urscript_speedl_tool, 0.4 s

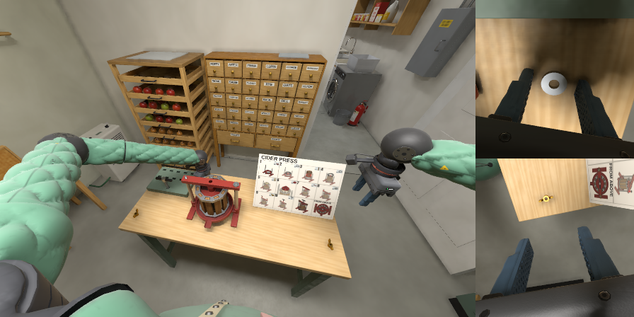R 411 448 312, 0 100 0, 17 0 99, 50. L -211 787 648, 0 100 0, 41 0 91, 46. Camera 800, 0 67 74, 100 0 0

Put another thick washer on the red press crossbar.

speedl(in_tool([0.000, 0.000, 0.000, 0.00, 0.00, 0.00]), a=5) # right
rq_move(139) # right
speedl(in_tool([0.001, -0.001, -0.007, 0.01, 0.00, 0.00]), a=5) # left
rq_move(254) # left
